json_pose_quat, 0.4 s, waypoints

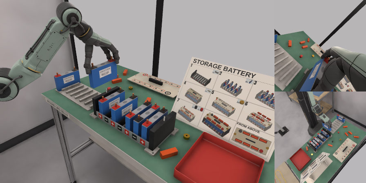R 601 -259 1095, 3 -8 -100, 100 2 3, 115, tips 19 -18 143, 27 128 146, 5 142 143, -16 129 144. Base. Camera 49 -851 1414, 71 50 -49, 58 -81 2
{"arm": {"position": [0.601, -0.259, 1.095], "rotation": [0.038, 0.700, 0.712, -0.018], "gripper": 0.115, "thumb": [0.019, -0.018, 0.143], "index": [0.027, 0.128, 0.146], "middle": [0.005, 0.142, 0.143], "ring": [-0.016, 0.129, 0.144]}, "base": [0.000, 0.000, 0.000]}

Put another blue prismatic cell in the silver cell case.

{"arm": {"position": [0.592, -0.354, 1.097], "rotation": [0.049, 0.703, 0.710, -0.008], "thumb": [0.016, -0.009, 0.145], "index": [0.026, 0.127, 0.147], "middle": [0.007, 0.124, 0.148]}}
